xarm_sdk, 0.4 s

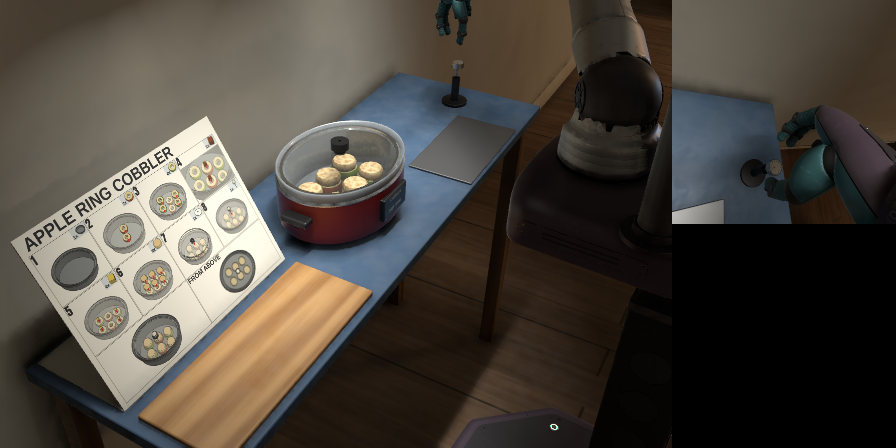R 582 -515 196, -1 1 -100, 87 -49 -1, 49, tips 15 15 124, 23 78 125, 6 79 126, -10 40 66, -21 39 60. Base. Camera -172 1027 890, 47 -66 -59, -82 -57 -2
arm.set_servo_cartesian([582.2, -515.3, 196.3, -179.4, -0.1, 60.3])
arm.set_gripper_position(430)
arm.move_thumb(15.0, 15.0, 124.3)
arm.move_index(23.3, 78.5, 125.5)
arm.move_middle(6.2, 78.8, 125.5)
arm.move_ring(-9.8, 40.3, 66.3)
arm.move_little(-21.0, 38.7, 59.8)
base.move(0.0, 0.0, 0.0)

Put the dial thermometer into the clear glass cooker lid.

arm.set_servo_cartesian([581.3, -558.8, 149.5, -179.6, -0.1, 60.3])
arm.set_gripper_position(425)
arm.move_thumb(15.1, 14.7, 124.1)
arm.move_index(23.2, 78.8, 125.6)
arm.move_middle(6.2, 78.9, 125.5)
arm.move_ring(-9.8, 40.3, 66.4)
arm.move_little(-20.8, 38.6, 59.8)
